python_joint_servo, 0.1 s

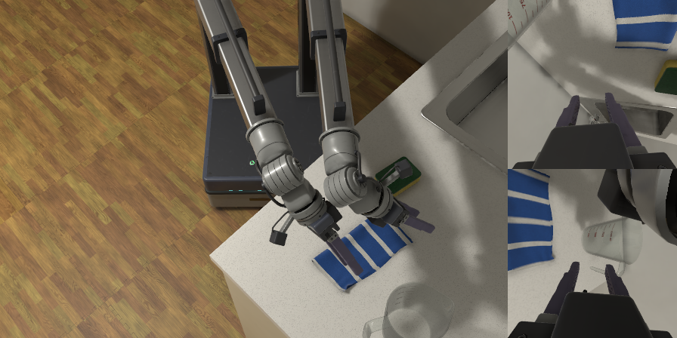R joints -20 205 205 26 -53 -114, 920 230 1067, 44 54 -72, 65 37 67, 40. L joints 3 182 209 -43 -91 -58, 827 376 1065, -6 69 -73, -83 -44 -35, 40. Torso joints 750. Camera 1328 132 2144, -50 -8 -86, -3 100 -8
right.servo_j([-0.342, 0.205, 0.205, 0.460, -0.933, -1.997])
right.gripper.move(0.040)
left.servo_j([0.054, 0.182, 0.209, -0.759, -1.594, -1.016])
left.gripper.move(0.040)
torso.move(0.750)

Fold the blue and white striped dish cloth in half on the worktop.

finish()
